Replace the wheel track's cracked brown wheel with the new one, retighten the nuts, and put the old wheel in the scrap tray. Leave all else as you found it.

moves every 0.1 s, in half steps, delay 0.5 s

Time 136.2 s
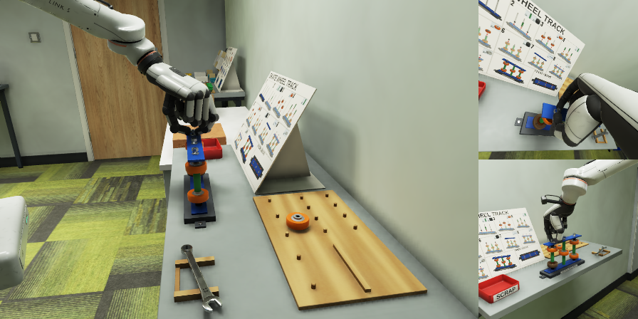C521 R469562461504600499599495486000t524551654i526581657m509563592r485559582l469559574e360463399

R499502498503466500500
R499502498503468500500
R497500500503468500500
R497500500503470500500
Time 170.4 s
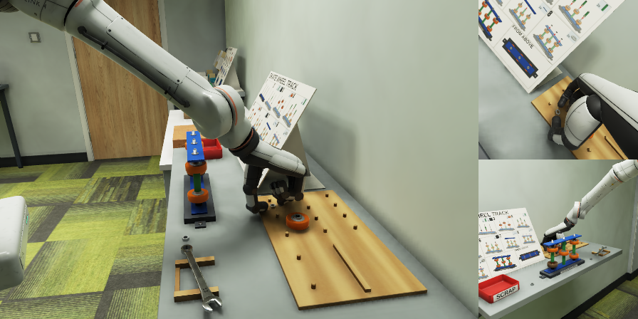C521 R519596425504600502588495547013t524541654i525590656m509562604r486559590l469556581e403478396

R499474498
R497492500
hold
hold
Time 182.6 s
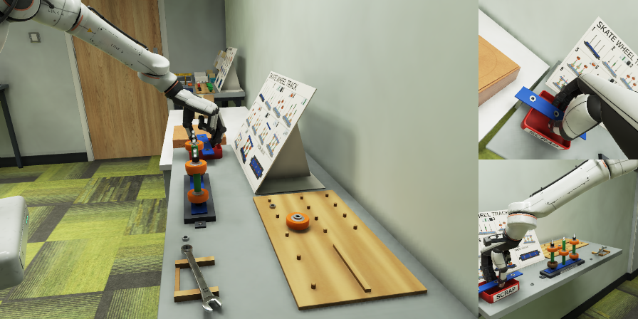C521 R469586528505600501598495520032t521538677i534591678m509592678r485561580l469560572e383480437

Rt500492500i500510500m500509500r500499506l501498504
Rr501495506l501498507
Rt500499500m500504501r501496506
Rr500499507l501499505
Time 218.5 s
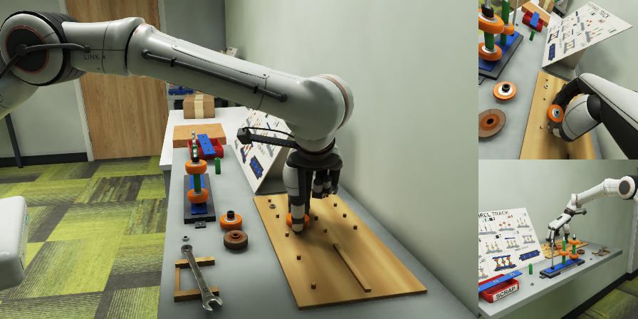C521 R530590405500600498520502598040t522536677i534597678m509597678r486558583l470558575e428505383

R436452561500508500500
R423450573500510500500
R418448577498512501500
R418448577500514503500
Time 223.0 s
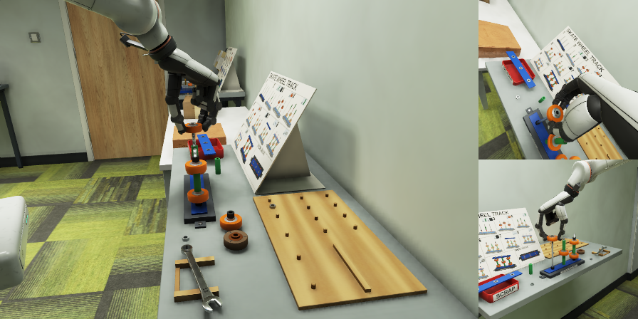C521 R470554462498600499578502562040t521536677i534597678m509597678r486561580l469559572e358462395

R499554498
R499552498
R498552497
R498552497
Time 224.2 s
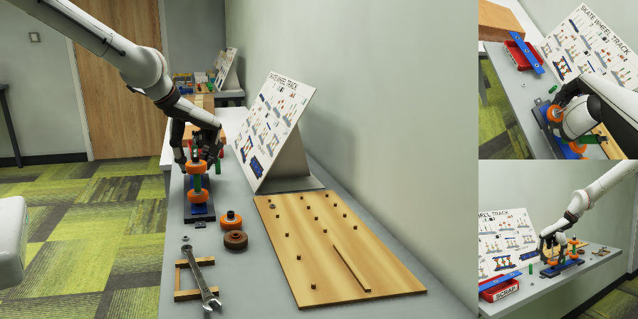C521 R470582462498600499578502562039t520536677i534597678m509597678r486561579l469559572e368464400

Rt502510498i499496499m500494498
Rt501504499i500498499m500498499
Rt500499500i500501500m500501500
Rt500499500i500501500m500501500
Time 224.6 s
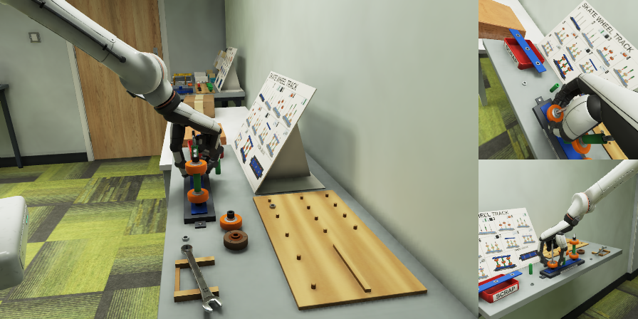C521 R470584462498600499578502562039t521536677i534597678m508597678r486561579l469559572e370464400

Rt500498500i500502500m500502500
R499498498t500498500i500502500m500502500
Rt500495500i500504500m500505500r500499502l500499502
Rm500504500r500496504
Rt501498500i499502500r500498508l501497507
Ri499501500r500499506l501498505
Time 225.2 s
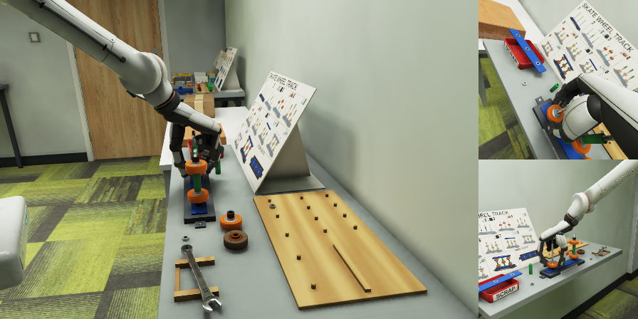C521 R469584462498600499578502562043t520534677i535599678m508599678r486561579l469559572e370464400

Rr500500504l502497505
R499496498r500500503l501498504
R499492498r500500503
R499478498r500500503l500500502
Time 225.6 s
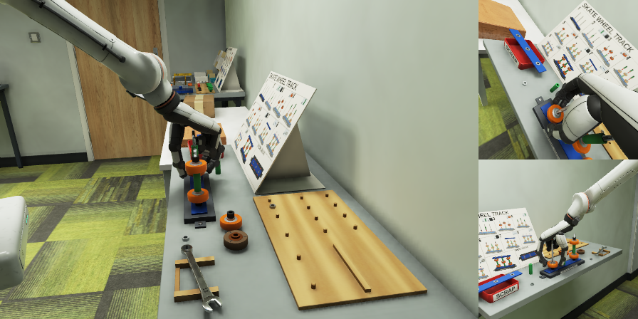C521 R469584462498600499578502562052t521530677i534603678m508603678r486557584l469557575e369464400

R502462499r500500503l500501502
R502446499r500500503
R500438500l501501502
R500420500500502500500
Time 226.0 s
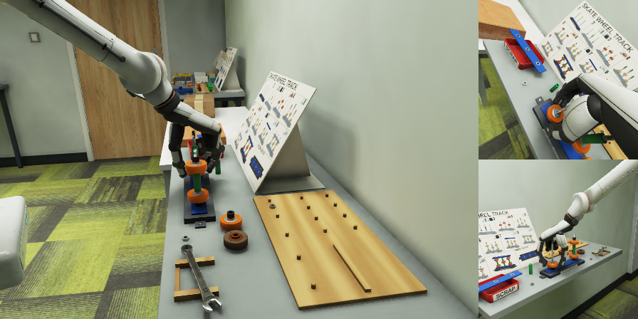C521 R469584462498600499578502562052t521530677i534603678m508604678r486558589l470554581e369464400

R501406502
R507404512499510498500
R515420526499520498500
R524448540500528497500
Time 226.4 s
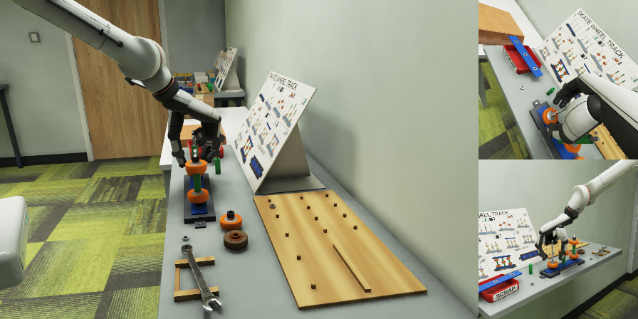C521 R470575462499600499578502562052t521530677i534603678m508604678r486557593l469555584e366463398

R530474548502534496500
R531492552502536496500m501500500
R532508554501538494500
R532526554499538493500
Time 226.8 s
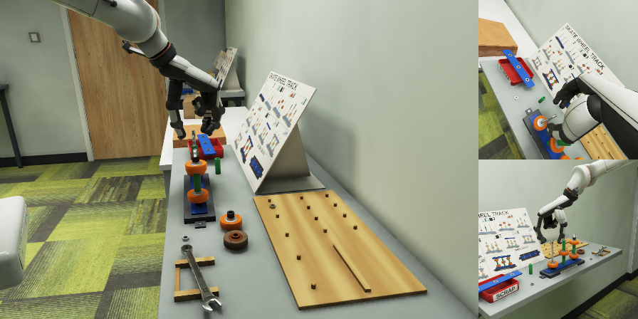C521 R471555464500600499582501557052t521530677i534603678m508604678r486557594l470556585e359462395

R525556544502530493500
R515582529501520494500
R506594511
R500594503
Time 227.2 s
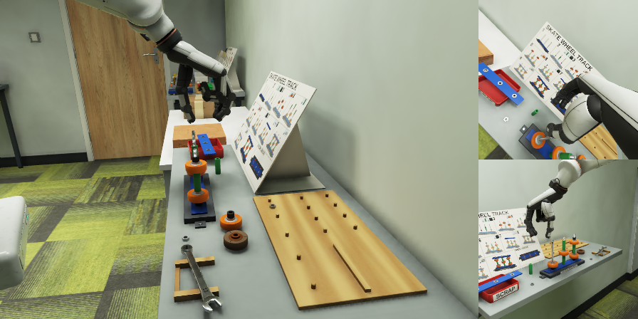C521 R477550474501600501594498534052t521530677i534603678m509604678r486557594l470556585e363463399

R496578498502500499500
R496560498
R498532497
R498510497
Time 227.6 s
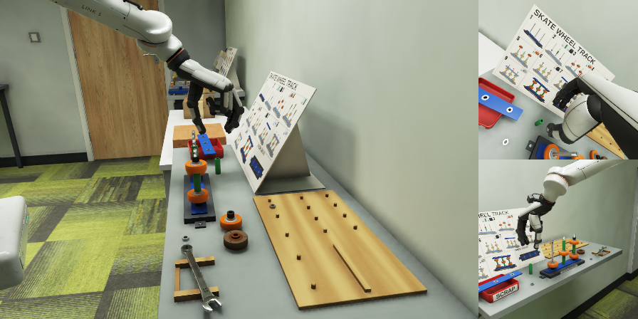C521 R482564483504600500599496514052t521530677i534603678m509604678r486557594l470556585e372466409

hold
hold
hold
R499518498t500505500i500495500m500494500
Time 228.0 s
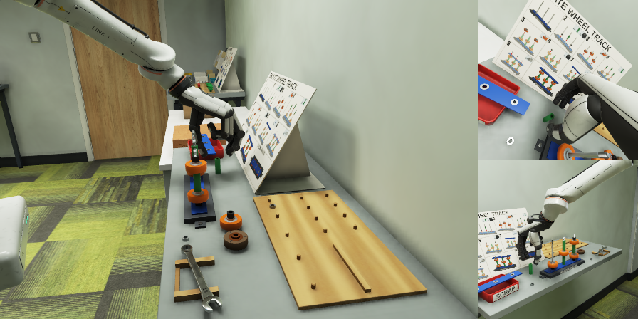C521 R482579483505600500599495514052t521530677i534603678m509604678r486557594l470556585e378468413

R499534496t500511500i500490500m500489500
R499538496t500503500i500499500m500498500
R499528496t501512498i499495499m499495498r500500497l500500498
R498516497t500502500i500496500m500496500r500499500l500499500
Rt500502500i500496500r500500501l500500501
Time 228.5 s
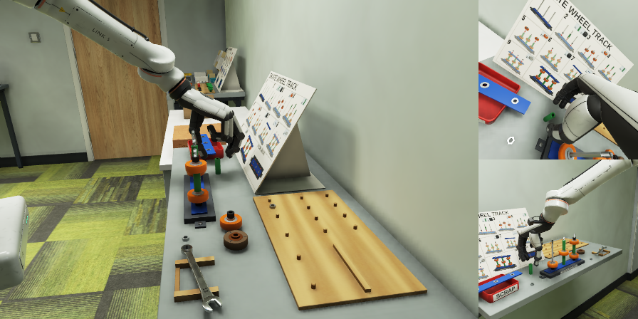C521 R482580483505600501599495514052t521530677i534603678m509604678r486557594l470556585e378468414

Rt499499501i500497501
Rt500508498i500497499m500496498r500500498l500501499
Rt500501500i500498500m500497500r500499500l501500500
Rt500502500i500496500m500496500r500500501
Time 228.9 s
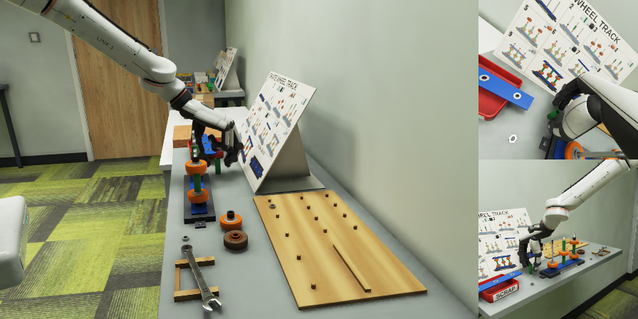C521 R482588483505600500599495514032t522541676i533596677m509595677r486557592l470556583e381470416

Rt500500501m500497501r500500501l500500501
Rt500502501i500496500m500495500
Rt500503500i500495500m500495500
Rt500504500m500495500
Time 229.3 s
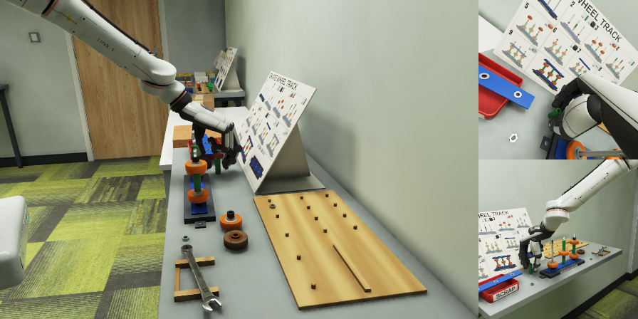C521 R482588483505600500599495514024t522545675i533591677m509590677r486557593l470556584e381470416

Rt500505500i500495500m500495500
Ri500495500m500495500
Rt500504500i500495500m500495500
Rt500505500i500495500m500495500
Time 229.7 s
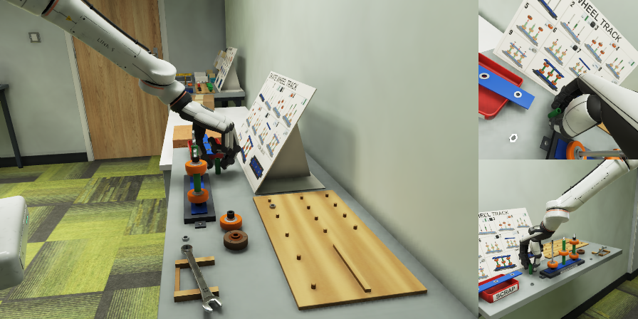C521 R482588483505600500599495514020t522545676i533587678m509586678r486557594l470556585e381470416

Rt500503499i500499499m500499499l501500499
Rt500507497i499497498m499497498r500501497l501500497
Rt501512496i499495498m499495497r500500496l501500496
Rt501512496i499494498r500500496l501500496
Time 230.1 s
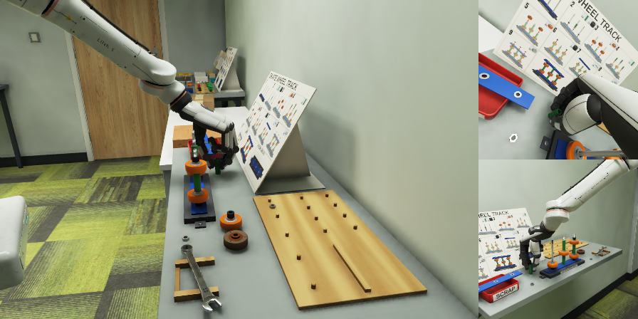C521 R482588483505600501599495514009t522550677i533581678m509579678r486557594l469556585e381470416

Rr500500496l501501496
Ri498493498m500494498r500500496l501501496
Rm500494497r500501496l500501497
Rr500501496l500501497
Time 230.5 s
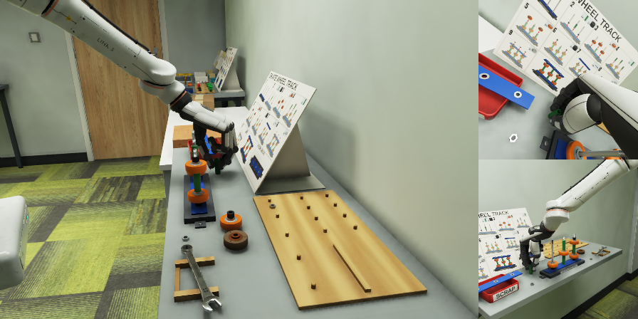C521 R482588483505600501599495514006t522551677i534579678m509577678r486557593l470556584e381470416

hold
R499496498m499496498r499501496l500501497
R499482498
R499466498
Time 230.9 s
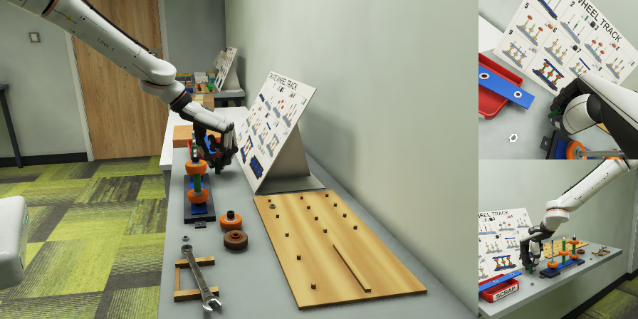C521 R482588483505600500599495514004t522553676i534579678m509577678r486557587l471557578e381470416

R499452496500498500500r500502498l500501498
R495440491500494500500
R487422477500484500500
R479412463500476500500r499502499
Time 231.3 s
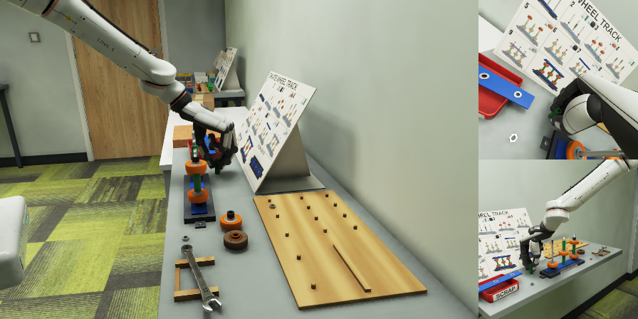C521 R482588483505600500599495514004t522552676i534579678m509576677r486558583l470558575e381470416

R475416459501472502500
R475428459501470502500
R475434459501470502500
R475436459500470503500
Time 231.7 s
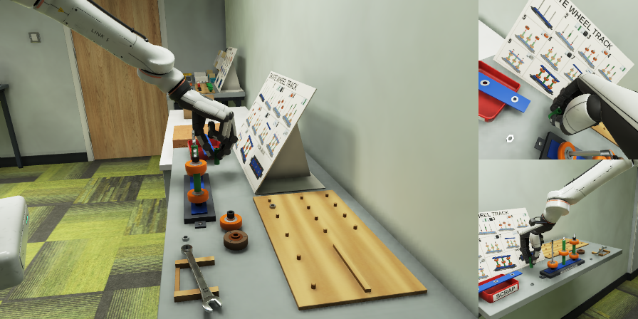C521 R482578482505600501599495516004t522553676i534579678m508576677r486560580l469559572e377468412

R475434459500470503500
R478442462500474503500
R481454466501478502500
R487478477501484502500
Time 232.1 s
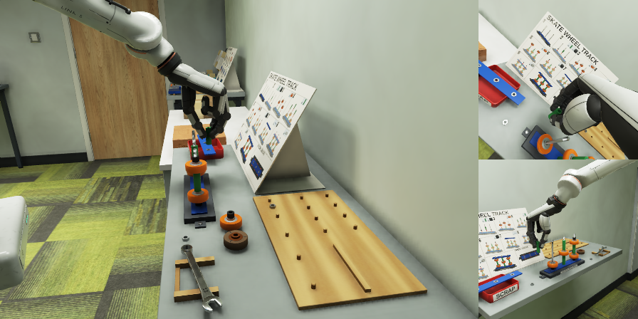C521 R476559473506600502592494538004t522553676i534579678m508576677r485561579l469559572e362463398

R492506486500490503500
R497520492
R499514496
hold
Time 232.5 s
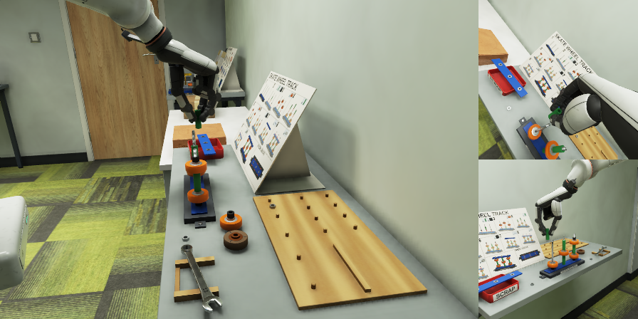C521 R472547465506600502583494555004t522553676i534579678m508576677r485561579l469559572e355462393

hold
hold
hold
R499502498
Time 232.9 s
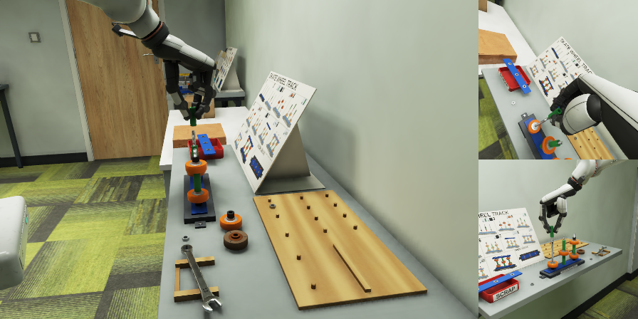C521 R470546462505600503578494562004t522553676i534579678m508576677r485561579l469559572e353462392

R499506498t500510497i498492497
R499508498
R499506498
R499506498
R499506498
R499506498
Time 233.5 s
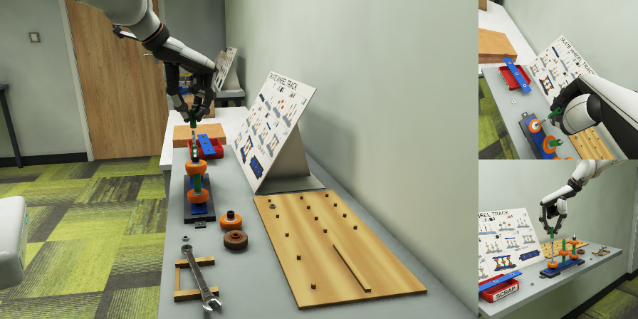C521 R470547462504600503578495562004t522553676i533579678m508576677r485561579l469559572e353462392

R499506498
hold
hold
hold
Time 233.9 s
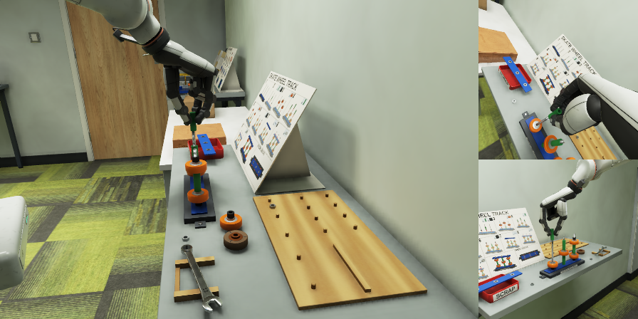C521 R470549462504600503578495562004t521552676i533579678m508576677r485561579l469559572e354462393

R499518498
R499540498
R499552498
R499552498
R499554498
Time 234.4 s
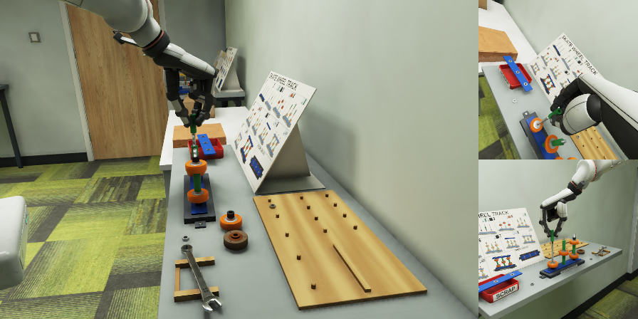C521 R469550462504600503578495562004t521552676i533579678m508576677r485561579l469559572e354462393

R499554498
R499548498
R498538497
R499528498
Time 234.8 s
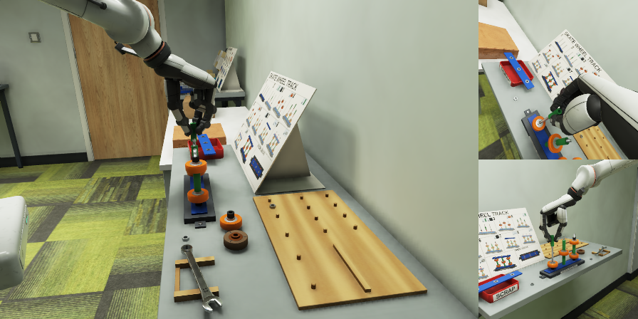C521 R469557462504600503578495562004t521552676i533579678m508576677r485561579l469559572e356462394

R499520498
R499510498
hold
hold
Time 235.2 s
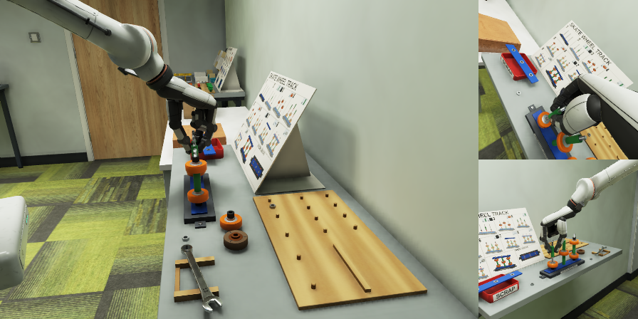C521 R470569462504600503578495562004t521552676i533578678m508576677r485561579l469559572e360462396

Rt501508498i499494498m500497499
R499498498t500503499i500498499m500499499
Rt500499500i500501500m500501500
Rt500499500i500501500m500501500
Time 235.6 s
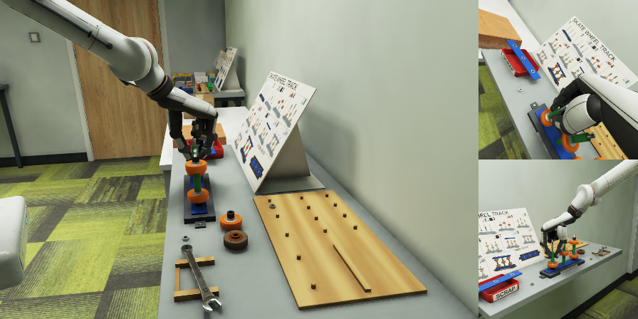C521 R470574462504600503578495562004t521552676i533578678m508576677r485561579l469559572e362463396

Rt500498500i499502500m500502500
Rt500498500i500502500m500503500
Rt500494500i500507500m500508500r500499502l500499502
Rt500489500i500512500m500514500
Rt501485500i500516500m500517500r500497508l501497507
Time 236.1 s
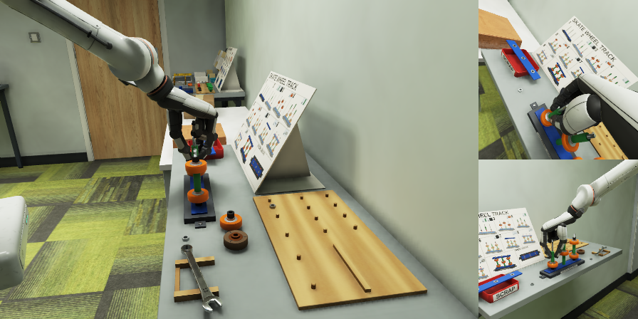C521 R469574462504600503578495562006t521551676i534579678m508577677r485561579l469559572e362463396

Rt501483500i500516500m501518500r500498505l501499504
Ri500512500m501512500r501496506l501498507
Rt500494500r501498505l501499506
hold
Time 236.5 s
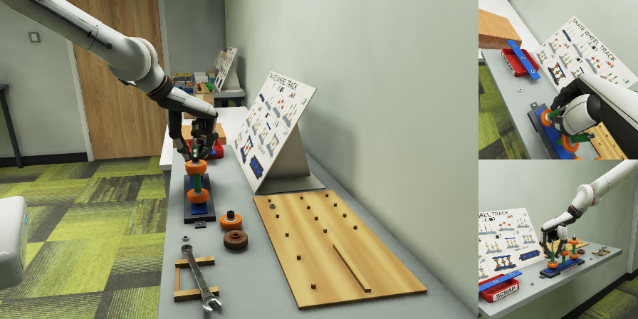C521 R469574462504600503578495562013t521548676i533583678m508581677r485561580l469559572e362463396

Rr500500503
Rr499501502l500500501
R499496498r499501502
R499492498
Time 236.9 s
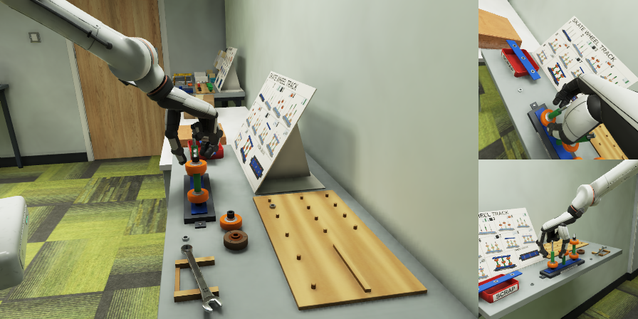C521 R469574462504600503578495562052t522529676i533603678m509603677r486557587l469556579e362463396

R500478500
R500462500r500500501
R500446497
R503438490
R513430475501502502500
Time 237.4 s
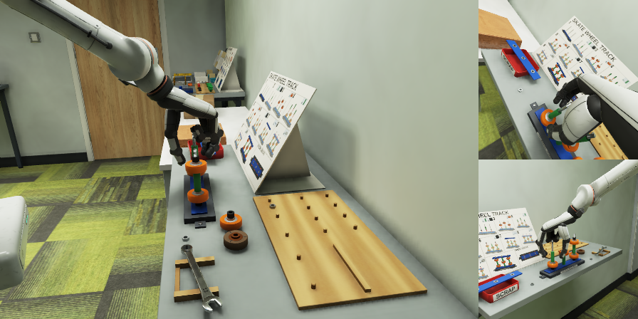C521 R469574462504600503578495562056t521527676i533605678m509605677r486557593l469556584e362463396

R523426454500504503500
R533444431498506504500
R542468411498508504500
R549488401498510504500
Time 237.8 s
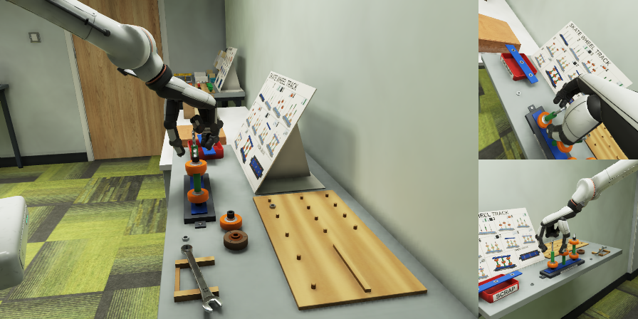C521 R469566462505600503578495562056t521527676i533605678m509605677r486557594l469555584e359462395

R550496398495510504500
R550500395495510504500
R550504398497510502500
R548516402497510502500
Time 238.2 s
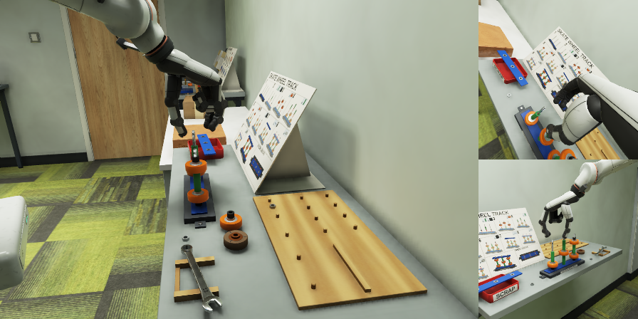C521 R474552452504600503580495560056t521527676i533605678m509605677r486557594l469555584e355462393

R542534411497508502500
R531562433497506502500
R518586455
R508596478497502500500
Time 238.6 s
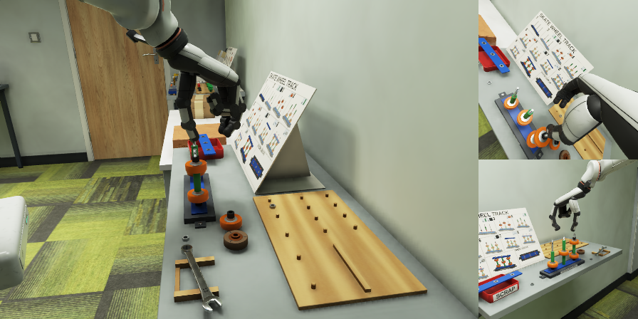C521 R485550430501600501584499554056t521527676i533605678m509605677r486557594l469555584e360462393

R501594492
R497578500
R496558501
R496530501
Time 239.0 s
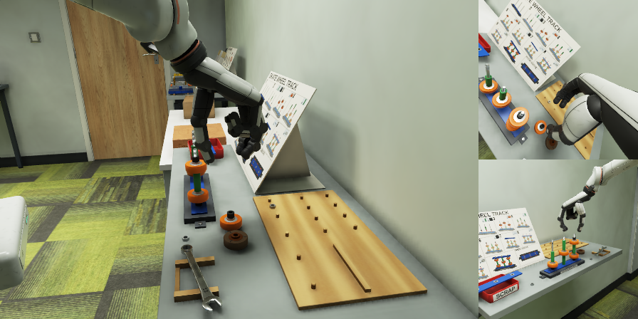C521 R494558411498600501587501549056t521527676i533605678m509605677r486557594l469555584e370464392

hold
hold
hold
hold
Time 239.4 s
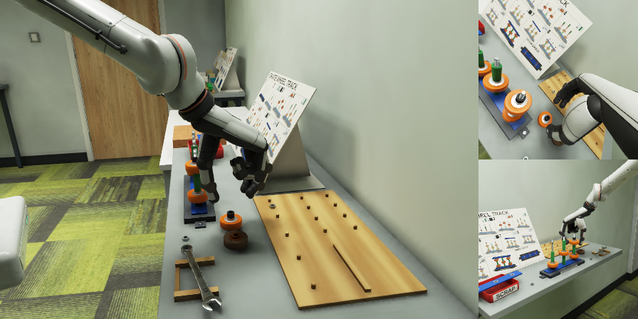C521 R496577408497600500588502548056t521527676i533605678m509605677r486557594l469555584e379466391

hold
hold
R498500501
hold
